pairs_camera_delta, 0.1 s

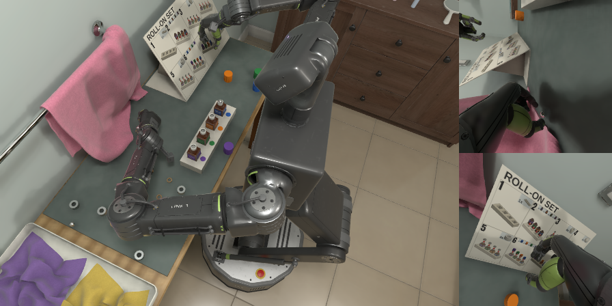R -72 -411 1210, -6 50 87, -77 -57 28, 33, tips 15 23 124, 23 71 125, 6 71 125, -10 41 66, -21 39 60. L -325 -97 1199, -68 5 73, -44 77 -46, 15, tips 15 -26 125, 15 -67 125, 7 -43 74, -10 -40 66, -21 -39 59. Base. Camera 1836, 6 -49 -87

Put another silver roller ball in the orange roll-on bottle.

R: position x=+0 y=+0 z=+0 rotation rx=+0.0 ry=-0.1 rz=+0.0 grip=+1 thumb thumb_x=+0 thumb_y=+0 thumb_z=+0 index index_x=+0 index_y=+0 index_z=+0 middle middle_x=+0 middle_y=+0 middle_z=+1 ring ring_x=+0 ring_y=+0 ring_z=+0 little little_x=+0 little_y=-1 little_z=+0 | L: position x=-4 y=-1 z=+4 grip=+2 thumb thumb_x=+0 thumb_y=+1 thumb_z=+0 index index_x=+0 index_y=-2 index_z=+0 middle middle_x=+0 middle_y=+0 middle_z=+0 ring ring_x=+0 ring_y=+0 ring_z=-1 little little_x=+0 little_y=+0 little_z=+0 | base forward=+0 left=+0 turn_left=+0.0
